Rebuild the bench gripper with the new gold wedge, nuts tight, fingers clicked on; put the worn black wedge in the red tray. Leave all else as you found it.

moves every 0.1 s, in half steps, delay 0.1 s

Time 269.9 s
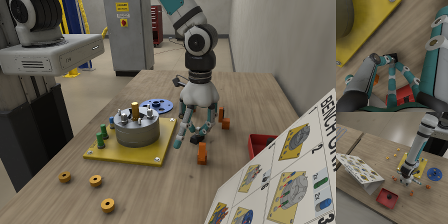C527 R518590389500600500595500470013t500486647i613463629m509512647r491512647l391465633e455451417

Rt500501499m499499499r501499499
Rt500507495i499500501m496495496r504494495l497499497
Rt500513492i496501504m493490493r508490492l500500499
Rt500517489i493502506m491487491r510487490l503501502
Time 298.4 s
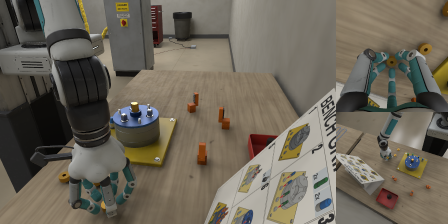C527 R464593329500600500572500570034t500475646i524492647m514520647r485520647l476492647e430453386

hold
R499500502
hold
hold
Rt500501500i498501500m499498500r501499500l502501500
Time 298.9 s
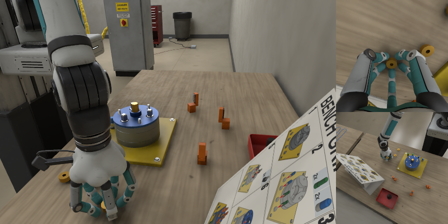C527 R464595329500600500572500570034t500475646i524492647m514520647r485520647l476492647e430454385

Rt500505500i495502500m497496500r503496500l505502500
hold
Rt500505500i495502500m497495500r503496500l506502500
Rt500505500i494502500m497495500r503496500l506502500
Rt500505500i497501500m497495500r503496500l501500500
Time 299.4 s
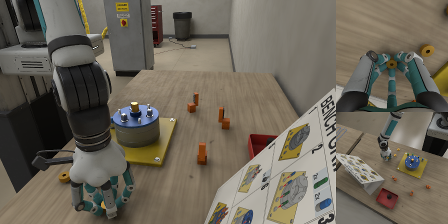C527 R464595329500600500572500570023t500480647i519494648m511515647r488516647l481494648e430454385

Rt500501500i497500499m499498499r501498499l503501499
Rt500506496i489503494m494492494r506492494l511503494
Rt500512493i482505489m490486489r511486489l519506489
R497496501t500516491i478507486m487483487r513482487l523507486
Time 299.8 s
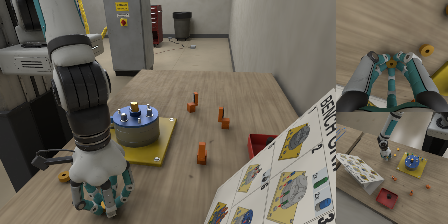C527 R464595329500600500572500570020t500481647i518494647m510514646r489515646l482495647e430454385

R497492501
R497486501r512484488
R499478502l522505486
R499470502
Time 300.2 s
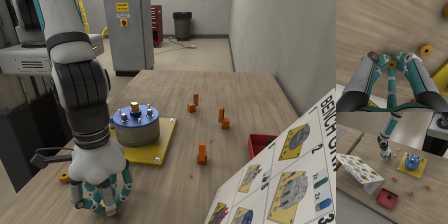C527 R464593329500600500572500570019t500482646i518495647m510513646r489514646l482495647e430453386

R499466502
R499476502
R499490502
hold
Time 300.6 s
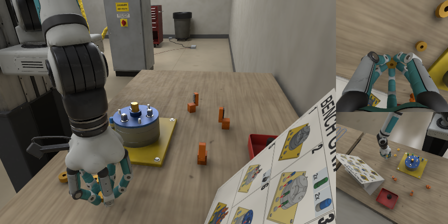C527 R464588329500600500572500570019t500482646i518495647m510513646r489514646l482495647e428450388

hold
R498460506500492500500
R499422513500484500500r512485489l522504487
R505404532500480500500
R509408550500478500500
